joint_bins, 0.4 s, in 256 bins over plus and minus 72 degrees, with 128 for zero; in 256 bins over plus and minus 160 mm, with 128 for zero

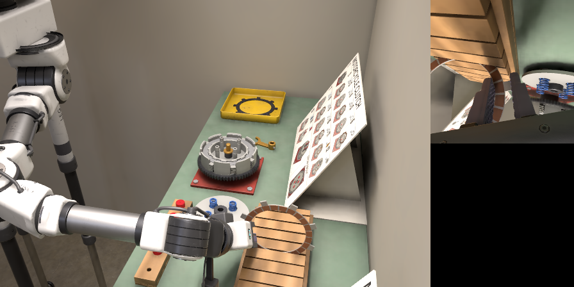R joints 77 81 -90 79 -51 71 74, 779 -199 65, 28 71 -65, -92 1 -39, 22. Torso joints 644. Base. Camera 895 -813 685, -23 82 -53, 97 25 -3

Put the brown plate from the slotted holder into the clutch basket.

129 133 132 130 131 131 132 0 128 128 128 128
